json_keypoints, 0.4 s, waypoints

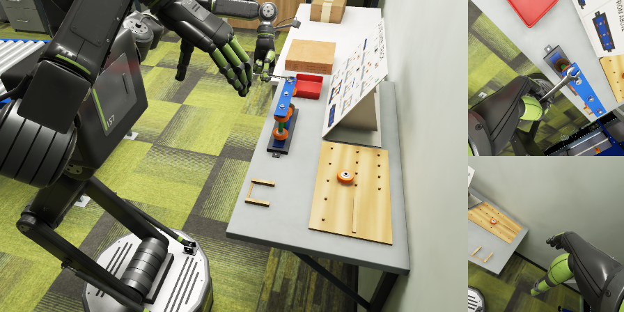R 405 -134 1283, 0 0 -100, 100 0 0, 96, tips 15 -12 123, 21 106 124, 4 106 125, -13 107 122, -28 104 102. L 376 449 956, 2 -95 -31, -7 -31 95, 0, tips 17 -49 121, 24 -54 125, 6 -45 121, -10 -43 56, -22 -42 51. Base. Camera 599 -653 1599, -22 71 -67, 96 27 -3
{"right": {"points": [404.9, -134.3, 1403.1, 346.6, -134.2, 1283.3, 462.6, -134.4, 1283.0], "thumb": [15.0, -11.9, 123.1], "index": [21.1, 105.6, 124.2], "middle": [4.0, 106.2, 125.3], "ring": [-12.5, 106.7, 121.6], "little": [-28.1, 104.3, 102.2]}, "left": {"points": [373.9, 563.0, 992.9, 375.2, 445.8, 965.3, 376.5, 452.0, 946.3], "thumb": [17.4, -49.2, 120.6], "index": [23.9, -54.2, 125.5], "middle": [6.3, -44.7, 121.0], "ring": [-10.5, -43.4, 55.7], "little": [-22.0, -42.0, 50.9]}, "base": [0.0, 0.0, 0.000]}

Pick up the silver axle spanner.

{"left": {"points": [388.9, 563.9, 993.0, 390.2, 446.7, 965.2, 391.5, 452.9, 946.2], "thumb": [18.2, -63.0, 112.8], "index": [21.1, -41.4, 120.4], "middle": [5.5, -41.0, 118.8], "ring": [-10.7, -43.7, 55.4], "little": [-21.6, -41.9, 50.9]}}
